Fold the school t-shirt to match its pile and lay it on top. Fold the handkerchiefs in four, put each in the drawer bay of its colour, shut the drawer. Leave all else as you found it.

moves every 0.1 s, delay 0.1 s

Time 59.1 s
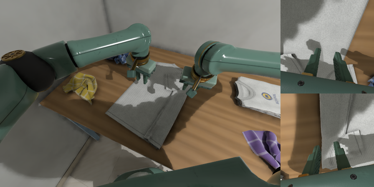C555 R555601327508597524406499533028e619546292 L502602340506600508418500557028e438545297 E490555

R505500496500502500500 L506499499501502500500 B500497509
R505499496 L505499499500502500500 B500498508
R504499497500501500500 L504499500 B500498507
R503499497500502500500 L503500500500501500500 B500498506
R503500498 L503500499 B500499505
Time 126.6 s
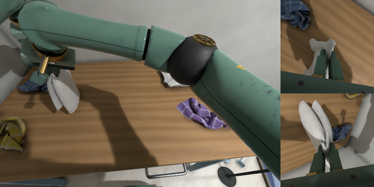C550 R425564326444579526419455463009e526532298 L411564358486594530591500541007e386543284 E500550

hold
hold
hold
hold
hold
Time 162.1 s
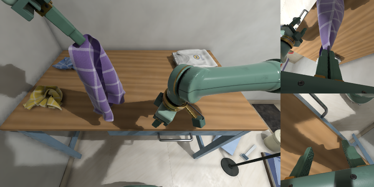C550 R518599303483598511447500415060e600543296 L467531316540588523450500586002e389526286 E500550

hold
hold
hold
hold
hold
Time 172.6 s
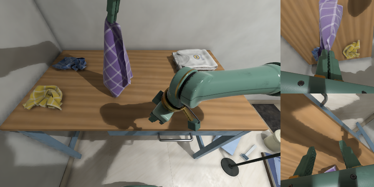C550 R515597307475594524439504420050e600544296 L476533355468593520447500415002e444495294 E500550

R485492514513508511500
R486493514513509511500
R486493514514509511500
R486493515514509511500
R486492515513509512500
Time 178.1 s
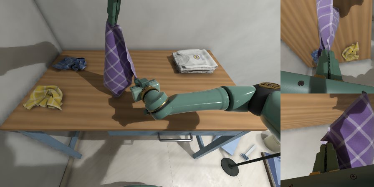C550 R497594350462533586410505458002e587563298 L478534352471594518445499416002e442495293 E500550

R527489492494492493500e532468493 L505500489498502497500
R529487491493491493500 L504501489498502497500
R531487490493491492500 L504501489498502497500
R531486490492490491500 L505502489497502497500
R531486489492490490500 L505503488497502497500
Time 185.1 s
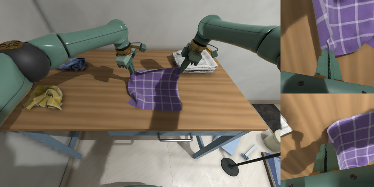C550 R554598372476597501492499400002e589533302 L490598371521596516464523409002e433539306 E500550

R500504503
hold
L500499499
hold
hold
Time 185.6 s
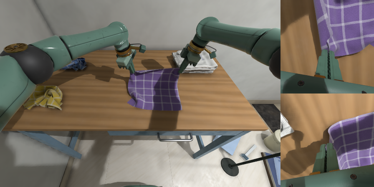C550 R554599373476597502492500400002e586535303 L490600372522596517465524409002e435540306 E500550

hold
R500494495 L500495495
R500489491 L500489491
R500484487 L499484487
R499482485 L499481485
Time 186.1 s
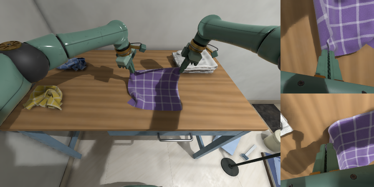C550 R554597371476597502492500400002e589533302 L490597370522596517465524409002e432539306 E500550

R499479483 L498479483
R499477481 L498477482
R500476480 L499477481
R500477480 L500476480
R500477480 L499476480
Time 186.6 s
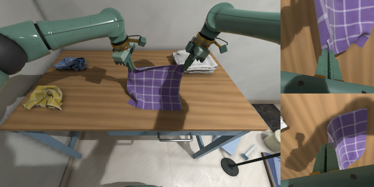C550 R554585362476597502491500400002e598525296 L490586361522596517465524410002e424532304 E500550

R499477479 L499476480
R499475479 L499476479
R499475479 L498476478
R499479481 L498479481
R499485485 L499484485
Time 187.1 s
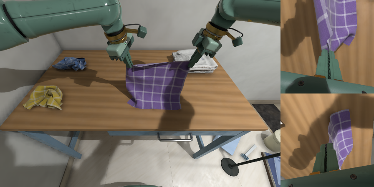C550 R553573351476597502491500400002e606517290 L489574350522596517465524410002e417523301 E500550

R500491493 L499491493
R500495501 L500496501
R499498508 L500499509
R498500513 L500499514
R498499517 L500499517
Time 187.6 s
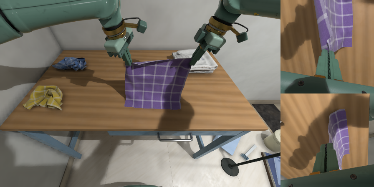C550 R553570351476597501492499400002e607515289 L489570350522596516465523409002e417520301 E500550

R499498518 L500499518
R499499517 L500499518
R499499515 L500499515
R499499509 L500499508
L500499502
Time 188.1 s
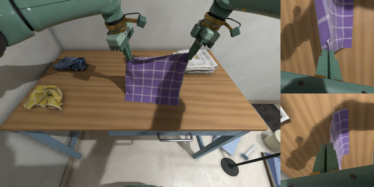C550 R552570360476597501492499400002e599517294 L489570359522596516465523409002e422522302 E500550

hold
hold
hold
hold
hold
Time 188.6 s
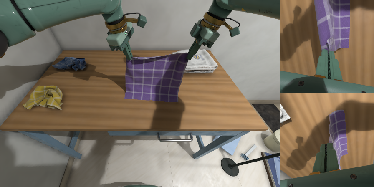C550 R552570360476597502492500400002e599517294 L489570359522596517465524409002e423522303 E500550

hold
hold
hold
hold
hold
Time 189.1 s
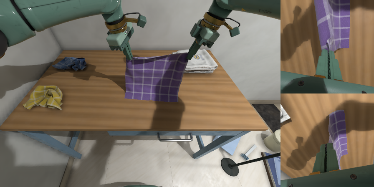C550 R552570360476597502492500400002e599517294 L489570359522596517465524409002e423522303 E500550

hold
hold
R501502504 L501504505
R502506509501500500500 L501508512501501500500
R502510514502500500500 L502513518502501501500
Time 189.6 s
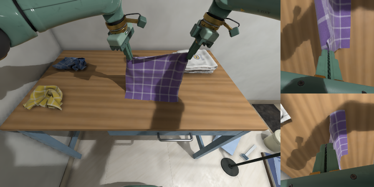C550 R552570361476597502492500400002e598517295 L489571361522596516465524410002e423523303 E500550

R503511517503501500500 L502516520502502501500
R503513518504501500500 L503518521502502501500
R502515517504501500500 L504519522503503502500
R502516514504501500500e494507505 L504519521503503502500
R502516512504502500500 L504519519503503502500
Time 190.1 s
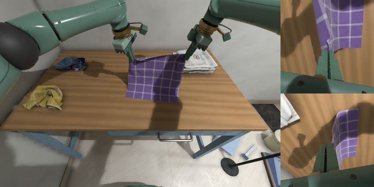C550 R554578370476597507490505401002e594523298 L491581372520596518460525412002e433529305 E500550

R503515509504502500500 L503518515503503502500
R502515507504501500500 L502517511503503502500
R501514504504501500500 L500517508503503502500
R500514502504501500500 L499516505503503502500
R500514499505501500500 L500515500502503502500
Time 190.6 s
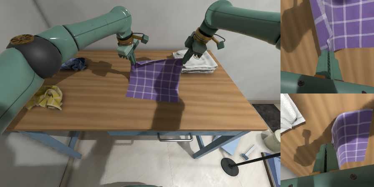C550 R554586374476596514488511401002e594527299 L491590379518596521454527415002e442536306 E500550

R500514496507501499500 L500513497500504502500
R500513490508501499500 L499513492499505502500
R499512485508501499500 L499512488498506503500
R497512482508501499500 L498512486498505503500
R497513480508501498500e517496488 L498512484498505503500e490501500
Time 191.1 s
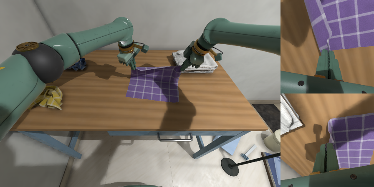C550 R554594370478594527486524404002e602529295 L491598375515597519446524420002e442540306 E500550

R498514480508500498500e516497488 L498513483498506502500e489501500
R498514480508500499500e515501489 L499512483497506502500
R498516480508501499500e513502490 L499513483497505503500
R499518480508501499500 L499515483498505503500
R498517480508500499500 L498514483498506502500
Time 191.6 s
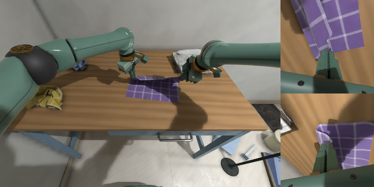C550 R553602360481589541486539409002e610528289 L490605367512598514437518424002e437541306 E500550

R498517479507500499500 L498514483498506502500
R499516481507501498500 L499514484498505503500
R499516482507501498500 L499514485498505503500
R498514483507500499500 L498514486498504502500
R498513485505500500500 L498514487498503501500
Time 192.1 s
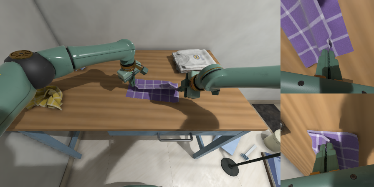C550 R552611350484583553486551415002e616534285 L490613359509599509429513430002e433544306 E500550

R499512488504500499500 L499513489499502501500
R499511491503500499500 L499512491499502501500
R499509493503501500500 L499509493499502501500
R499506495502501500500 L500506495
R500503497 L500503497
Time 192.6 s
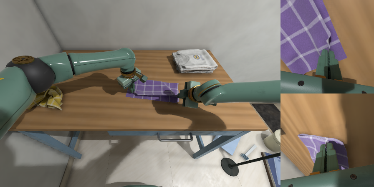C550 R552617345485580558486556419002e618541283 L489619354507599507426510433002e431548305 E500550

R500501498
hold
hold
hold
hold
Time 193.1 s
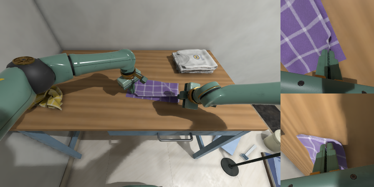C550 R552618344485580558486556419002e618542283 L489620354507600507426510433002e431548305 E500550

R500499500501500500514 L500500499500501500540
L500500499500501500540
R500500499500500500500 L500500499500500500522
hold
L499499499
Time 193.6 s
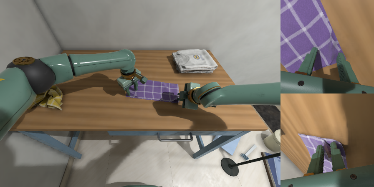C550 R552618344485580559486557419016e618542283 L489620354507600507426510433044e431548305 E500550

L498499499
R500499499 L498499499
R500499498 L498500498
R500499498 L498499498
R500499498 L497499498
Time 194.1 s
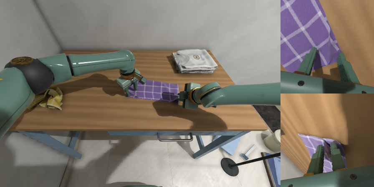C550 R552618344485580559486557419016e618542282 L488620353507600507426510433044e430548305 E500550

R500499497 L497499497
R500500496 L497499496
R499500496 L497499497
R499500496 L497499497
R499499495 L497498497
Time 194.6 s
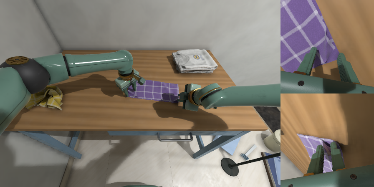C550 R551618342485580559486557419016e618542282 L487620352507599507426510433044e428548305 E500550

R499499493 L496497497
R499498491 L496496496
R499498491 L496495496
R499498491 L496494497
R500498492 L498493497
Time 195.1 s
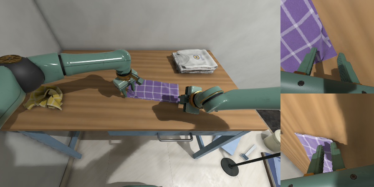C550 R551617338485580559486557419016e619542281 L485618350507599507426510433044e425546304 E500550

R500497493498500500500 L498492498
R500495494495500500500 L498491499
R499492495494500500500e500485502 L498490499
R499489496494500501500 L499488498
R499486496493500501500 L499487498
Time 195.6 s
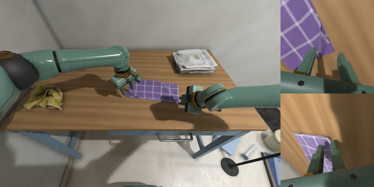C550 R551615335485583553485552416016e620539280 L484614349507599507426510433044e423544304 E500550

R499483496493500501500 L499487499
R499483496494499500500 L499488499
R500486497495500500500 L500490499
R500490499497500500500 L500493499
hold
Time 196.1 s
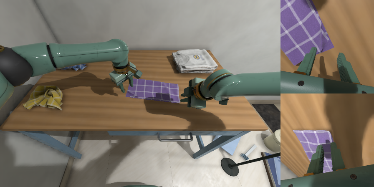C550 R551607334484588544485542411016e620532280 L484608349507600507426510433044e422540304 E500550

hold
hold
hold
hold
B501501500
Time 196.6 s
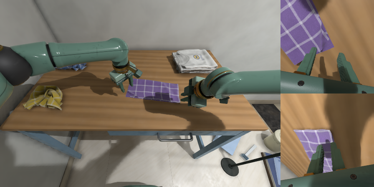C550 R551606334484588544485542410016e620531280 L483608349507600507426510433044e422540304 E500550

B503502500
B506502500
B508503500
B511505500
B513506500
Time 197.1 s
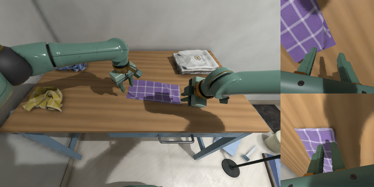C550 R551606334483588544485542410016e620531279 L483608349507600507426510433044e422540303 E500550

B515507501
B517507501
L500499500 B519508500
B520509500
B522509500
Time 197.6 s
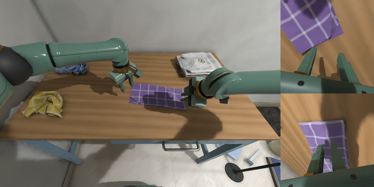C550 R551606334483588544485542410016e621531279 L483608349507600507426510433044e422540303 E500550

B523509500
B524510500
B524511500
R499499499 B524510500
B523510500
